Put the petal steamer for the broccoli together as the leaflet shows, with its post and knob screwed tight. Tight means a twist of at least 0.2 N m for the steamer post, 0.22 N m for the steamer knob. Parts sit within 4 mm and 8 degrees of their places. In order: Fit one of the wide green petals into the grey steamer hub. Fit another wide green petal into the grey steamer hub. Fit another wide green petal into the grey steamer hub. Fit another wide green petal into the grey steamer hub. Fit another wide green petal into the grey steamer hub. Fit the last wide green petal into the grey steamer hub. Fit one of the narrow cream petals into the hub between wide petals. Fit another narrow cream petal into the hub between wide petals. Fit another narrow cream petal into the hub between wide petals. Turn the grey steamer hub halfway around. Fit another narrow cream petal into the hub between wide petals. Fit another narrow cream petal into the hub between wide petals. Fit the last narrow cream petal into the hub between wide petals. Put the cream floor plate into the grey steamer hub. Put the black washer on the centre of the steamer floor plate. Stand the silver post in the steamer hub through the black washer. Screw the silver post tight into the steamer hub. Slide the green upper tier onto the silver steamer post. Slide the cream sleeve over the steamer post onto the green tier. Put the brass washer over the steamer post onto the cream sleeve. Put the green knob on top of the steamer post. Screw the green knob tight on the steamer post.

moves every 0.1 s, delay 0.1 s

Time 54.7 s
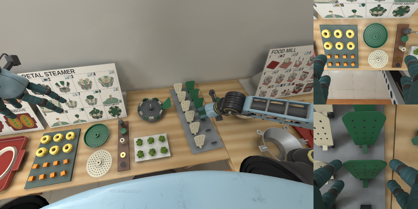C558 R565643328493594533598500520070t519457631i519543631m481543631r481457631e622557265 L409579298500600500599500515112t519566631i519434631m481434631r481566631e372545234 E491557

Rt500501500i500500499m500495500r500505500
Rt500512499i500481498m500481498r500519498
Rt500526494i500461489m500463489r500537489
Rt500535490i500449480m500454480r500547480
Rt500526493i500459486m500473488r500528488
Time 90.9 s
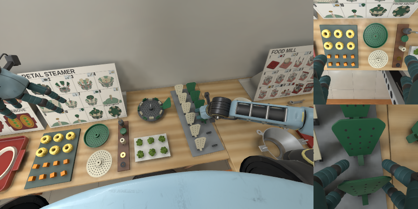C558 R565649329508592538599487510048t518468631i519532631m481532631r481468631e619565270 L409579298500600500599500515112t519566631i519434631m481434631r481566631e372545234 E491557

R501498498504494509500
R500498498504495508500
R500498498503496507500
hold
hold
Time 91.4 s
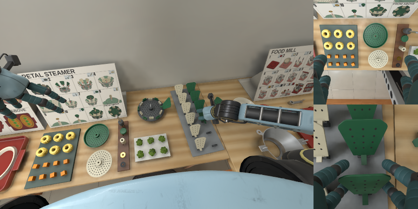C558 R565648329494590544598499517048t518468631i519532631m481532631r481468631e622560265 L409579298500600500599500515112t519566631i519434631m481434631r481566631e372545234 E491557

R500499499500499501500
hold
hold
hold
Rt500502500i500498500m500498500r500502500
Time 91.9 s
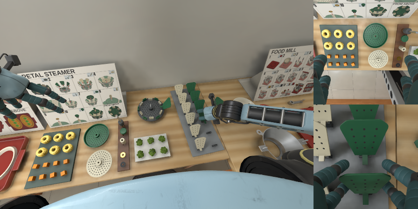C558 R565648329492590544598500519048t518468631i519532631m481532631r481468631e622559265 L409579298500600500599500515112t519566631i519434631m481434631r481566631e372545234 E491557

hold
hold
Ri500498500m500498500r500502500
Rt500502500m500498500
Rt500501500i500499500m500499500r500501500
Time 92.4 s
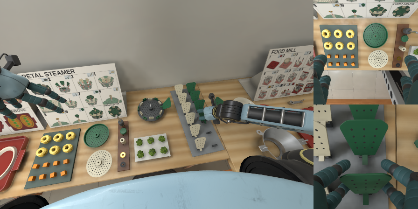C558 R565648329492590544598500519045t518470631i519530631m481530631r481470631e622559265 L409579298500600500599500515112t519566631i519434631m481434631r481566631e372545234 E491557

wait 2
R500499499r500501500
R500497499
R500495499m500499499
R500493499r500502499
R500492498
R501492498m500498500
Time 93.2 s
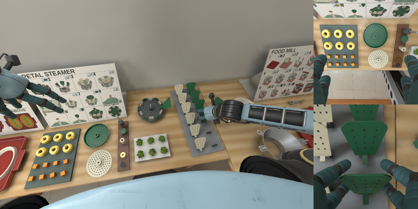C558 R565647329492590544598500519043t518471631i519530631m481530631r481470631e622559264 L409579298500600500599500515112t519566631i519434631m481434631r481566631e372545234 E491557

R501492498
R501493499r500501500
R501494500
R501495500
hold
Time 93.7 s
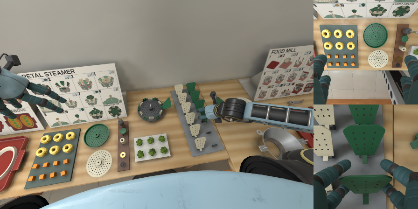C558 R565644329492590544598500519043t518471631i519530631m481530631r481470631e623557263 L409579298500600500599500515112t519566631i519434631m481434631r481566631e372545234 E491557

hold
hold
hold
R500496499r500502501
R499491499
R499484499
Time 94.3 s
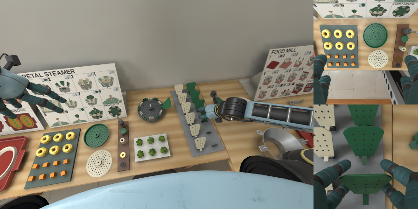C558 R565642329492590544598500519043t518471631i519530631m481530631r481470631e623557263 L409579298500600500599500515112t519566631i519434631m481434631r481566631e372545234 E491557

R499478499r500502500
R500472499500501500500
R501468500500502500500m500498500
R501466499500507500500r500502499
R501467500500513500500
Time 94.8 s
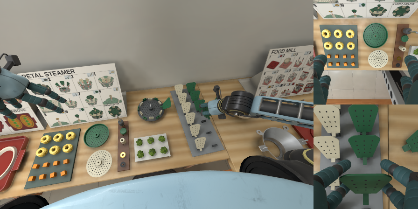C558 R565631329493590544599500516043t518471631i519530631m481530631r481471632e624552260 L409579298500600500599500515112t519566631i519434631m481434631r481566631e372545234 E491557

R500473500500518500500
R497481501500521500500
R493489501500523499500
R491495500500523499500
R490498499500523499500
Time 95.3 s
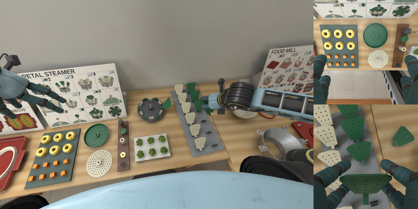C558 R564624329506590544599500488043t518471631i519530631m481530631r481471631e623555264 L409579298500600500599500515112t519566631i519434631m481434631r481566631e372545234 E491557

R489499498500523500500
R488499498500523500500e486519527
R488499498500523500500e484518528
R487500498500523499500
R486500498500523499500
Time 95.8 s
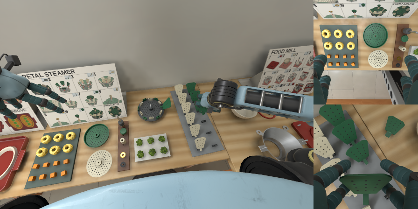C558 R560624329519590539590500456043t518471631i519530631m481529631r481471631e618563275 L409579298500600500599500515112t519566631i519434631m481434631r481566631e372545234 E491557

R485500498500523499500
R485500498500523500500
R485500497500523500500
R485499496500523500500m500498499
R485499496500523500500
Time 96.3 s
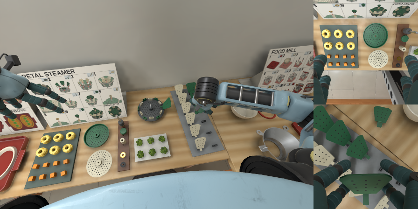C558 R555624328530590532573499432043t518471631i519530631m481529631r481471631e611569283 L409579298500600500599500515112t519566631i519434631m481434631r481566631e372545234 E491557

R485499495500523500500e475511522
R484500495500523500500e475505523
R484500496500523500500m500498500e475501523
R482499496500523500500e474499522
R481499496500523500500e474498521
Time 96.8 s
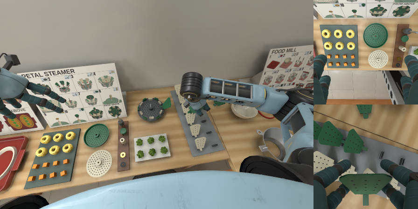C558 R548623326540590519545499410043t518471631i519530631m481529631r481471631e599573294 L409579298500600500599500515112t519566631i519434631m481434631r481566631e372545234 E491557

R480499495500523500500e474497520
R481500496499523500500e475497518
R481499496500523500500e476496517
R481499496500523500500e477495515
R480499496500523501500e478494514
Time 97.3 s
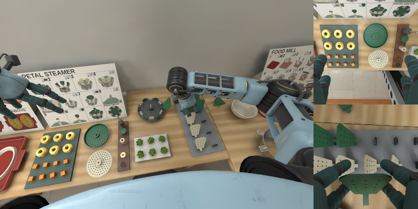C558 R540624325544590506516498401043t518471631i519530631m481529631r481471631e591572300 L409579298500600500599500515112t519566631i519434631m481434631r481566631e373545234 E491557

R480499496500523501500r500501499e479495512
R480499496500523501500m500499500e479496511
R480499495500523501500e480495510
R480499495500523501500r500501500e481493510
R479499494500522501500e482492509
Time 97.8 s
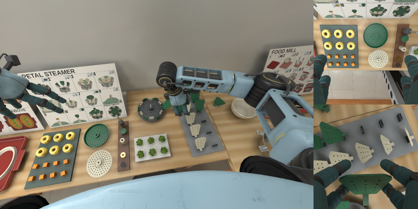C558 R532623323543590492484499401043t518471631i519530631m481529631r481471630e582570305 L409579298500600500599500515112t519566631i519434631m481434631r481566631e373545234 E491557

R478500495500522501500e481491509
R477500495500523501500e481491508
R477500495500523501500e481490508
R476500495500523501500e482490507
R475500496500523501500e482489507
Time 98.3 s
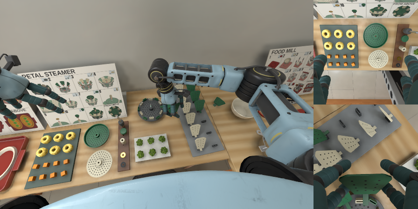C558 R522624321537590478453498412043t518471631i519530631m481529631r481470631e575567309 L409579298500600500599500515112t519566631i519434631m481434631r481566631e373545234 E491557

R475500497500523501500m500499501e482489506
R474499498500523501500r500502501e482489506
R474499498500523501500e483493504
R475502497500523501500
R477506497500522501500
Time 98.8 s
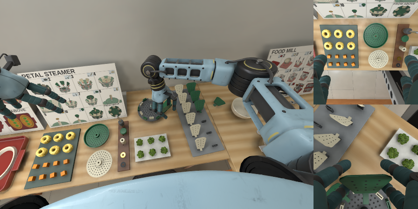C558 R511624320528590467427498431043t518471631i519530631m481530632r481471632e567562311 L409579298500600500599500515112t519566631i519434631m481434631r481566631e373545234 E491557

R484517496500517501500m500498499
R491526496500511501500
R497530497r500501499
R500528499
R501523500
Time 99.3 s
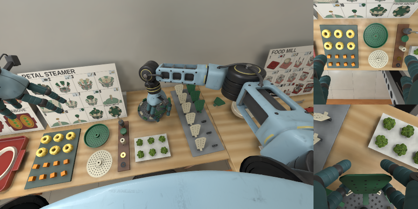C558 R505633319521590462416497447043t518471631i519530631m481529631r481471631e563567310 L409579298500600500599500515112t519566631i519434631m481434631r481566631e373545234 E491557

R501517500m500499499
R501510499
hold
hold
hold
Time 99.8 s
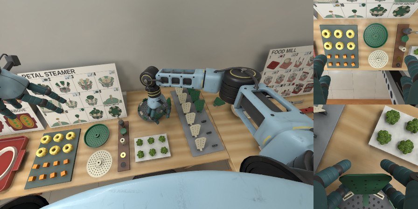C558 R505638319521590463416497446043t518471631i519530631m481529631r481471631e562569310 L409579298500600500599500515112t519566631i519434631m481434631r481566631e373545234 E491557

Rm500499500
hold
hold
R502499499
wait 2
Rm500499501
hold
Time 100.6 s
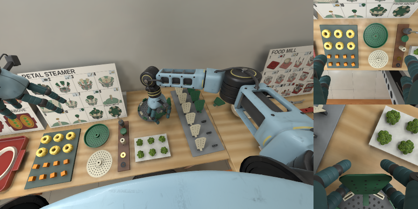C558 R506638319521590463416497446043t518471631i519530631m481529631r481471631e563569310 L409579298500600500599500515112t519566631i519434631m481434631r481566631e373545234 E491557

hold
hold
Rm500498500
R502500499
R502501500m500498499
R503503500
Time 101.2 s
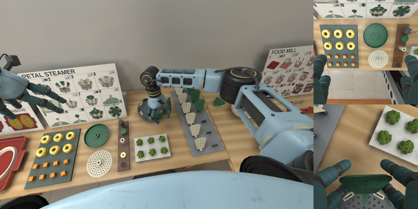C558 R506638319521590463416497446043t518471631i519530631m481529632r481471631e563569310 L409579298500600500599500515112t519566631i519434631m481434631r481566631e373545234 E491557

R503505500501500500500
R503506500
R503505500
R503503499m500499500
hold
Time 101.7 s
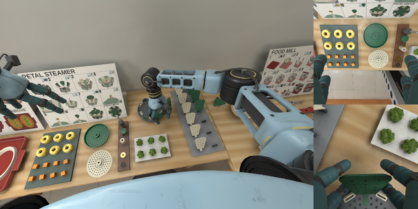C558 R506640319521591463416498446043t518471631i519530631m481529631r481471631e563570310 L409579298500600500599500515112t519566631i519434631m481434631r481566631e373545234 E491557

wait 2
R501500498
R501501498
hold
R501500498m500499500
hold
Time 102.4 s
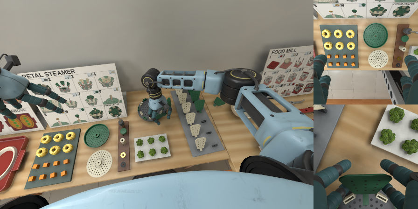C558 R507640319521591463416498446043t518471631i519530631m481529631r481471631e563570310 L409579298500600500599500515112t519566631i519434631m481434631r481566631e373545234 E491557

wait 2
R502501499
R502502500
R502503499
R502503499
hold
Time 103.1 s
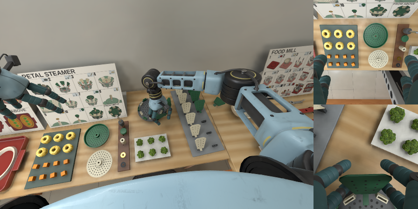C558 R507641319521591463416498446043t518471631i519530631m481529631r481471631e563570310 L409579298500600500599500515112t519566631i519434631m481434631r481566631e373545234 E491557

hold
hold
Rm500499499
hold
hold
R501501500
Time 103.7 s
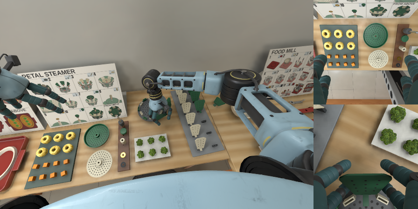C558 R507641318521591463416498446043t518471631i519530631m481529631r481471631e563571309 L409579298500600500599500515112t519566631i519434631m481434631r481566631e373545234 E491557

R501503500
R502504500
R502505499m500500501
R501505499
R501506499r500501500
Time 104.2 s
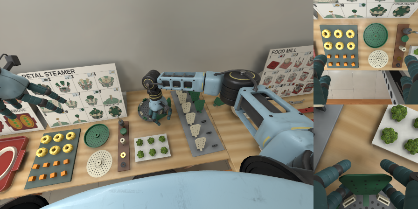C558 R507643319521591463416498446043t518471631i519530631m481529630r481471631e563571309 L409579298500600500599500515112t519566631i519434631m481434631r481566631e373545234 E491557

R500505499r500500501
R501505499r500499500
hold
hold
hold
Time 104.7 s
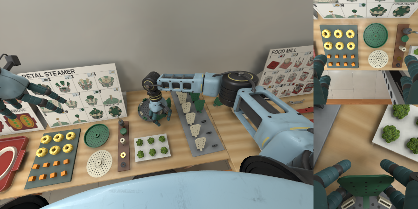C558 R507645319521591463416498446043t518471631i519530631m481529631r481471631e563572309 L409579298500600500599500515112t519566631i519434631m481434631r481566631e373545234 E491557

R501500499
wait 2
Rt500502500i500498500m500498500r500502500
hold
R500499499
Rt500502500i500498500m500497500r500502500
hold
Ri500498500r500502500
hold
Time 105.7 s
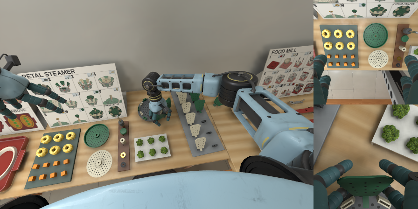C558 R507645319521591463416498446038t518473631i519527631m481527631r481472631e562572309 L409579298500600500599500515112t519566631i519434631m481434631r481566631e373545234 E491557

hold
hold
R501501499
R501502499
R501503499
R501503500m500500499r500502500
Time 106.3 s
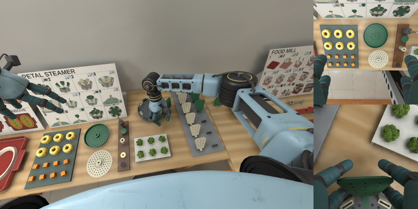C558 R507645319521591463416498446037t518474631i519526631m481526631r481473631e562572309 L409579298500600500599500515112t519566631i519434631m481434631r481566631e373545234 E491557

hold
hold
Rr500501500
R501500499r500499500
hold
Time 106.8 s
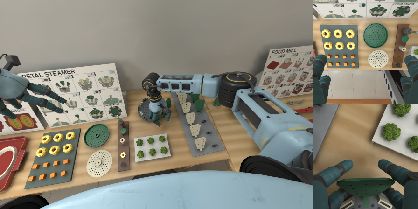C558 R507646319521591463416498446037t518474631i519526631m481526631r481474631e562573309 L409579298500600500599500515112t519566631i519434631m481434631r481566631e373545234 E491557

Rm500500501
Rt500488500i500512500m500512501r500488500
hold
Rm500510500
hold
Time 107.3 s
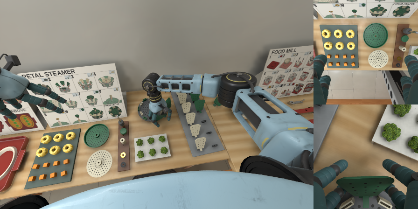C558 R507646319521591463416498446055t518464632i519535631m481535632r481465631e562573309 L409579298500600500599500515112t519566631i519434631m481434631r481566631e373545234 E491557

hold
hold
R501494499
R501485500
R501471500
R502456498
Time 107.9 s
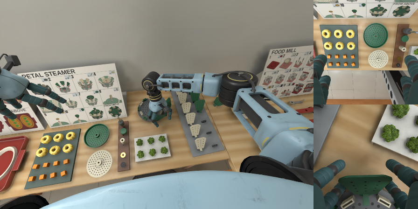C558 R507644319521591463416498446060t518462631i519538631m481538631r481462631e562572309 L409579298500600500599500515112t519566631i519434631m481434631r481566631e373545234 E491557

R504452499500495500500
R509459501500488500500
R512473503500481500500
R515486505499478499500
R517495505499476499500
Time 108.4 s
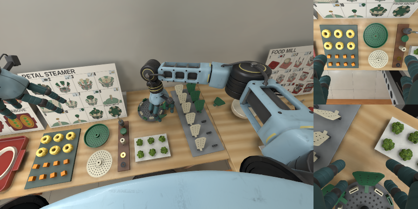C558 R509628320525591467424498436060t518462631i519538631m481538631r481462631e566565311 L409579298500600500599500515112t519566631i519434631m481434631r481566631e373545234 E491557

R518499505500476499500
R518500505500475500500
R518499505500475500500
R518499505500475499500
R518499506501476499500
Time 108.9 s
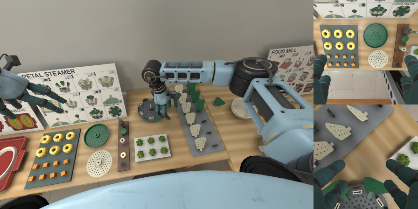C558 R516628322535591477450497413060t518462631i519538631m481538631r481462631e568562311 L409579298500600500599500515112t519566631i519434631m481434631r481566631e373545234 E491557

R518499507501476499500
R518500508500476500500
R518500508500476500500
R519500507500476500500
R519499507501475499500
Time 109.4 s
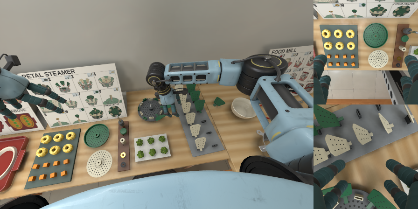C558 R524628326541591492486498401060t518462631i519538631m481538631r481462631e573559311 L409579298500600500599500515112t519566631i519434631m481434631r481566631e373545234 E491557

R519499507501475499500
R519499508501475499500
R518499508500476500500
R518499508500476500500t500501500i500498500m500498500r500502500
R518500507500476500500
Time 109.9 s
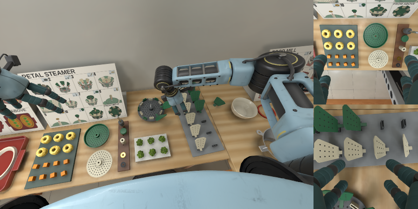C558 R530628330542591506517499401060t518462631i519538631m481538631r481462631e578557310 L409579298500600500599500515112t519566631i519434631m481434631r481566631e373545234 E491557

R518500506501476500500
R518499506501476500500t500501500i500498500m500498500r500502500
R518499506501476500500i500498500r500502500
R518500506500476500500t500501500m500498500
R517500506500476500500i500498500r500502500
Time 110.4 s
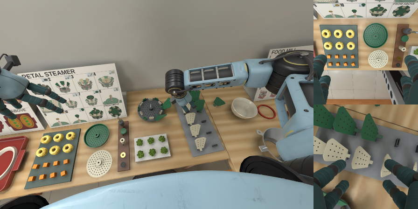C558 R537628333537590521549500413056t518463631i519535631m481536631r481465631e587554306 L409579298500600500599500515112t519566631i519434631m481434631r481566631e373545234 E491557

R517500506500475499500t500501500m500498500
R517500506501475500500i500498500r500502500
R517500506501475500500t500501500m500498500
R517500506501476500500i500498500r500502500
R517500506500476500500t500502500i500501500m500501500r500499500e524493482
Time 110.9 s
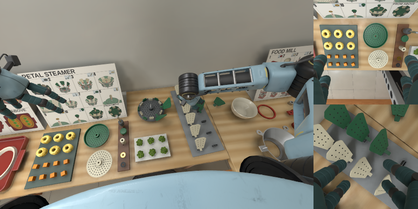C558 R544628337527590534579500438053t518464631i519533631m481533631r481467631e599552299 L409579298500600500599500515112t519566631i519434631m481434631r481566631e373545234 E491557

R517500506500476500500i500501500m500501500r500499500
R517500506501476500500
R517500505501476500500
R518500504501476500500
R518500504500476500500
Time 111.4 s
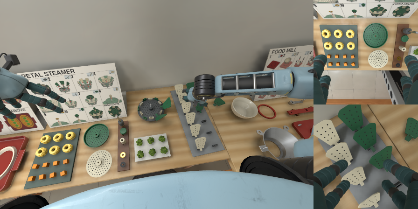C558 R550627339515590541594500465052t518466631i519534631m481534631r481466631e607549292 L409579298500600500599500515112t519566631i519434631m481434631r481566631e372545234 E491557

R517499505500476500500
R517500506501475501500
R518501506501475501500
R519506506501476501500
R521512506501477500500
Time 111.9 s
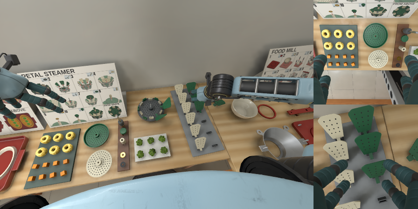C558 R557628342498590544600501503052t518466631i519534631m481534631r481466631e617550278 L409579298500600500599500515112t519566631i519434631m481434631r481566631e372545234 E491557

R518519504501482500500
R512524502500488500500
R505522500
R501514500
hold
